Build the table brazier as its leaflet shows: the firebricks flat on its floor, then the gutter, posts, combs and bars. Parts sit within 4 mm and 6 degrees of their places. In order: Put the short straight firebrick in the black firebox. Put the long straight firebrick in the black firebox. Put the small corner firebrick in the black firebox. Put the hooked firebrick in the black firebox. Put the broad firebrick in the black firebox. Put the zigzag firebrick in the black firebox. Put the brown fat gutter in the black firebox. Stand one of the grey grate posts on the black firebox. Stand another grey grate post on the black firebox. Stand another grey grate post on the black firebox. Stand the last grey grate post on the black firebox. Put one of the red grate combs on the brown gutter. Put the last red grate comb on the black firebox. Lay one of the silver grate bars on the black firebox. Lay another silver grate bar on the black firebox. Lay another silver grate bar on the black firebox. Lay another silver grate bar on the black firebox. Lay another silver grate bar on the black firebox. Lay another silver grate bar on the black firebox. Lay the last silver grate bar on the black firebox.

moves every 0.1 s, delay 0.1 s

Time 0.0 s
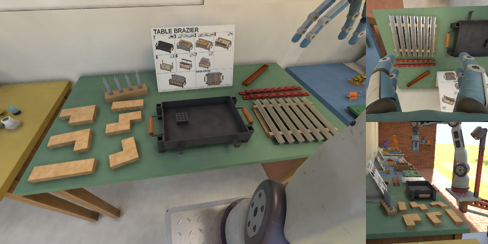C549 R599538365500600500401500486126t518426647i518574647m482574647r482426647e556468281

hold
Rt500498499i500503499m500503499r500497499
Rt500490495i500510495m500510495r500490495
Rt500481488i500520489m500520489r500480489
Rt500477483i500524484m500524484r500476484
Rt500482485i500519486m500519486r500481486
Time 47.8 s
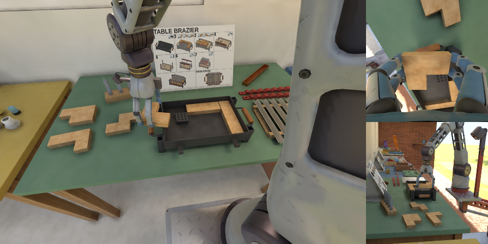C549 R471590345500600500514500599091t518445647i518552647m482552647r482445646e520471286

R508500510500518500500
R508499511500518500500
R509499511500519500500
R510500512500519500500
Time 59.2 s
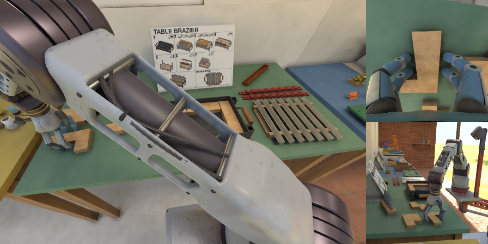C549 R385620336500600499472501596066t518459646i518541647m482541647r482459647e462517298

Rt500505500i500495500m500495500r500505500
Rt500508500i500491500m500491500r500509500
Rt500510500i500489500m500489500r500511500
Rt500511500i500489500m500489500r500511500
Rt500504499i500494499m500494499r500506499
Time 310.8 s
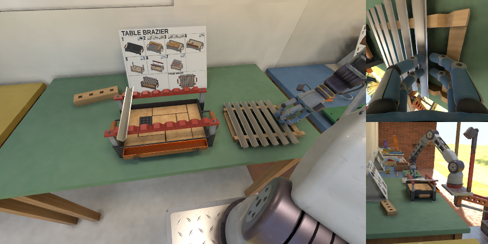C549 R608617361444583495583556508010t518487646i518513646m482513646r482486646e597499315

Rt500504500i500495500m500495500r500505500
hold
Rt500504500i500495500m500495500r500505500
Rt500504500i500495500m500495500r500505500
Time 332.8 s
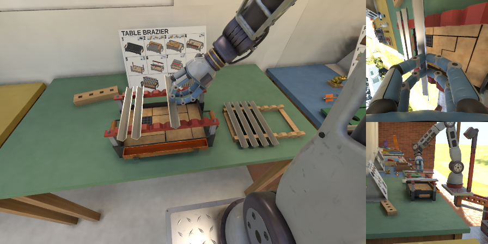C549 R491577348430571491570570512000t518492645i518505645m482505645r482493646e542468285

R473505497
R477506497
R481506497
R486506498
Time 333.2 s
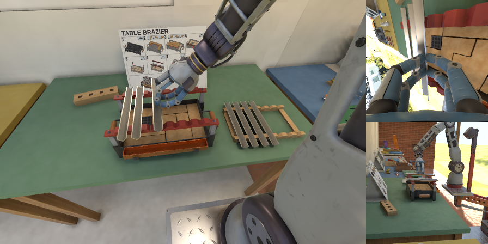C549 R480579347430571490570570512000t518492645i518505645m482505645r482493646e538469287

R489505498t500511495i500486493m500484491r500520489
R493503499
R496502499
hold
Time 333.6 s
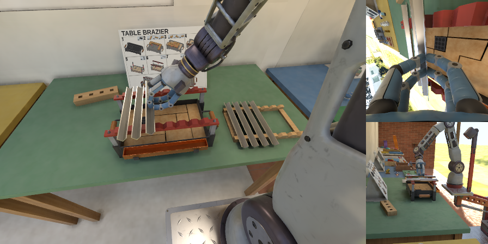C549 R475581346430571490570571512000t518492645i518505645m482505645r482493646e536469289

hold
R500500500
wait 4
R500501500
R501503500499501501500
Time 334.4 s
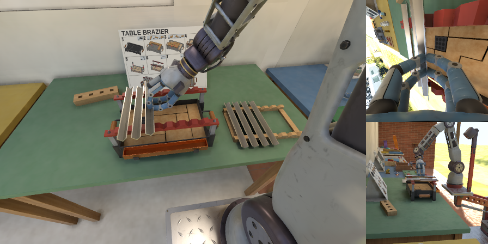C549 R474582346430571490570571512000t518492645i518505645m482506645r482493646e536469289

R501505499498502502500
R501506499498502502500
R500506500498501501500
R500505501
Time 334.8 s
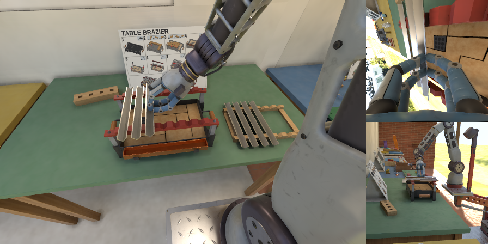C549 R474584346428569490568572508000t518492645i518505645m482506645r482493646e535470291

R500505500
R500505500
hold
R500499500
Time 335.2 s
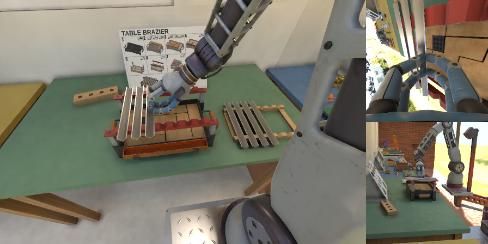C549 R474586346428569490568573508000t518492645i518505645m482505645r482493646e535471293

hold
hold
hold
R500500500
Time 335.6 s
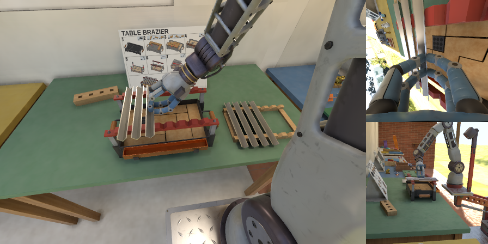C549 R474586346428569490568572508000t518492645i518505645m482506645r482493646e535471293

hold
Rt500510495i500488494m500486493r500517491
Rt500504499i500495498m500494498r500508497
Rt500499500i500500501m500500501r500500501
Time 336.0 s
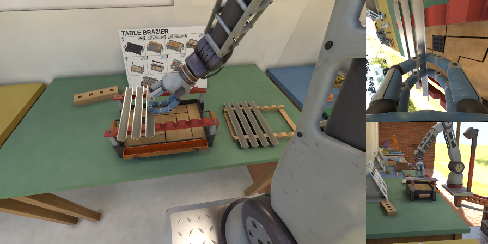C549 R474586346428569490568573508000t518492645i518505645m482506645r482493646e535471293

Ri500501500m500501500r500499500
hold
Rt500499500m500501499r500499499
Rt500498499i500502499m500502499r500498499
Rt500498500
Rt500499500i500502500
Ri500503501m500502501r500498501
Rt500499501i500504501m500503501r500497501
Rm500503501
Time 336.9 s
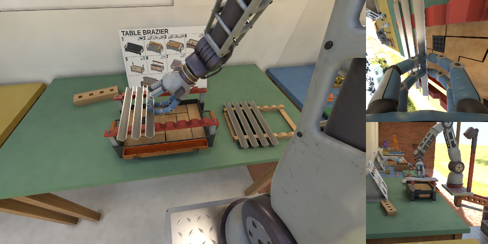C549 R474586346428569490568573508005t518489646i518510646m482510645r482489646e535471293

Rt500499501i500503501
Rt500499500
Rt500499500m500501500
Rm500501501
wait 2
R503497500
R506494501
R510491501
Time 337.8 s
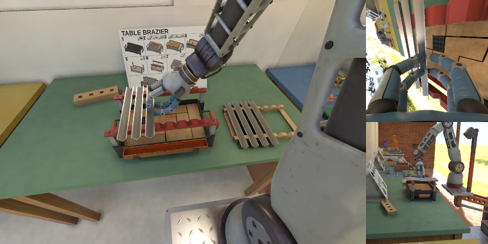C549 R475585346428569490568573508010t518487646i518513647m482513647r482487646e535470292

R514491500
R523492501
R533495504500501499500
R543496507
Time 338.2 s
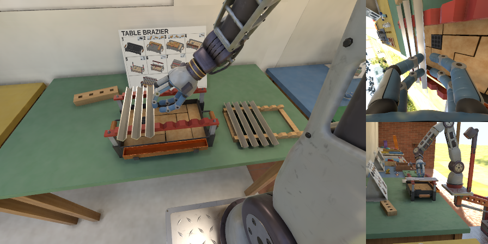C549 R481582346428569490568573508010t518487646i518513647m482513647r482487647e538469289

R549497508
R552498508500500499500
R551499507
R551500507500500499500
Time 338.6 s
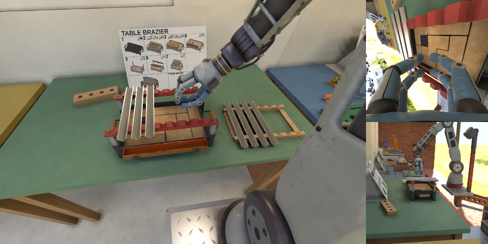C549 R501580349429569491569572507010t518487646i518513647m482513647r482487647e545469289

R552501507500501499500
R552501507
R551501507500500498500
R550505507500500498500
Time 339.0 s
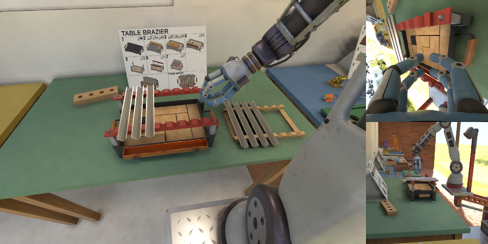C549 R523580352429570492570571507010t518487646i518513647m482513647r482487647e552470291

R549509505
R549515504500500499500
R549517503
R549520505500500499500
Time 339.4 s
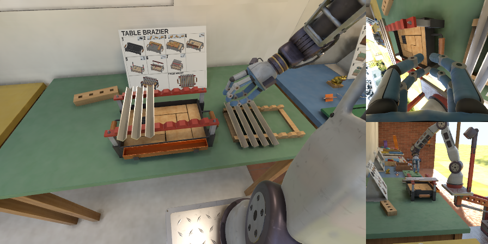C549 R544584354430571493571570507010t518487646i518513647m482513647r482487647e561473297

R548521506500501499500
R548521506500501498500
R549519505
R550519505
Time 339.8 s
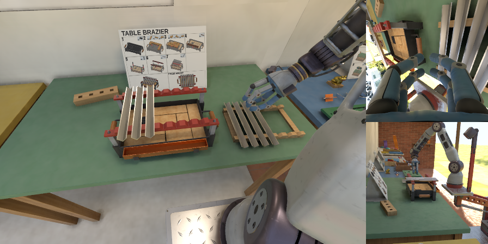C549 R565592356431572493571570506010t518487646i518513647m482513647r482487647e573480304

R550519505
R546522504500501499500
R541526504
R527530502
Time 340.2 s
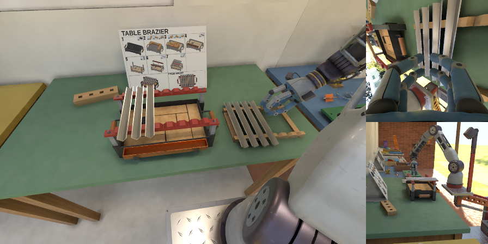C549 R585601358431572494572569506010t518487646i518513647m482513647r482487647e587488310

R512531500500500499500
R501524499
R498516500
R498508501
